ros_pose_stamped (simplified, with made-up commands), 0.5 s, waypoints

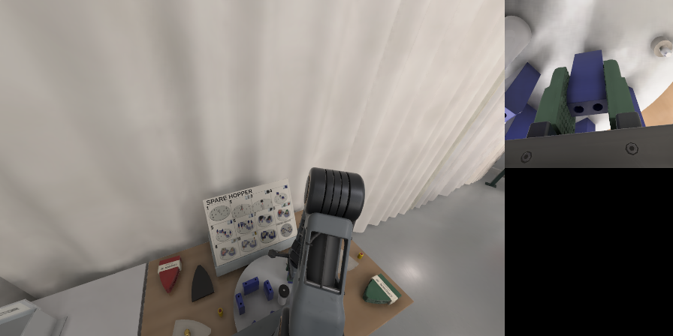R 281 -151 906, 6 11 -99, 89 -45 0, 28. Base. Camera 22 132 1643, 78 -33 -54, -39 -92 0
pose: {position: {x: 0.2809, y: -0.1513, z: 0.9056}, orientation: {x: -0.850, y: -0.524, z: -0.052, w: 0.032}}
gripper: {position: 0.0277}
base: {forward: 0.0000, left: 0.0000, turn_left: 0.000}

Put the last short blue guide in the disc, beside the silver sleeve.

pose: {position: {x: 0.2807, y: -0.1514, z: 0.8925}, orientation: {x: -0.850, y: -0.524, z: -0.053, w: 0.030}}
gripper: {position: 0.0178}
base: {forward: 0.0002, left: 0.0000, turn_left: 0.000}
